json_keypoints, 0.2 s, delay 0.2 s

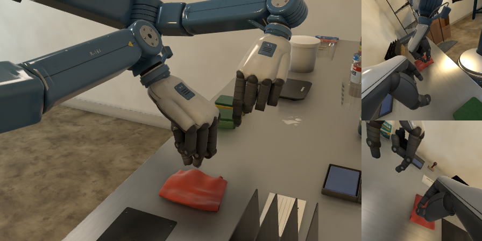R 703 212 53, -1 0 -100, 100 -4 -1, 0, tips 21 54 177, 23 74 179, 9 62 105, -14 57 94, -31 55 84. L 755 389 102, -15 -2 -99, -4 100 -2, 34, tips 21 -28 177, 21 -105 179, 9 -62 106, -14 -57 94, -30 -55 85. Camera 1021 -496 530, -40 80 -44, 90 44 -1
{"right": {"points": [704.0, 212.4, 172.5, 693.3, 212.2, 52.6, 713.3, 211.5, 52.5], "thumb": [21.4, 54.1, 176.8], "index": [23.4, 73.9, 178.6], "middle": [9.3, 61.9, 105.3], "ring": [-13.9, 57.0, 93.9], "little": [-30.6, 55.2, 84.2]}, "left": {"points": [773.7, 391.5, 220.6, 754.4, 415.7, 101.5, 756.3, 361.5, 102.5], "thumb": [21.4, -28.1, 177.1], "index": [21.1, -105.5, 178.6], "middle": [8.9, -61.9, 105.5], "ring": [-14.0, -56.7, 93.8], "little": [-30.0, -55.3, 84.8]}}

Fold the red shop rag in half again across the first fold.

{"right": {"points": [703.0, 211.8, 148.5, 692.9, 212.1, 28.6, 712.9, 211.4, 28.5], "thumb": [22.3, 67.2, 173.1], "index": [25.8, 60.9, 174.2], "middle": [9.3, 61.4, 101.8], "ring": [-13.9, 57.0, 90.9], "little": [-29.6, 55.7, 81.7]}, "left": {"points": [773.7, 391.6, 220.6, 754.4, 415.8, 101.5, 756.3, 361.6, 102.6], "thumb": [21.3, -28.2, 177.1], "index": [20.9, -104.8, 178.6], "middle": [8.7, -62.3, 105.3], "ring": [-14.1, -56.7, 94.0], "little": [-30.3, -55.6, 84.7]}}
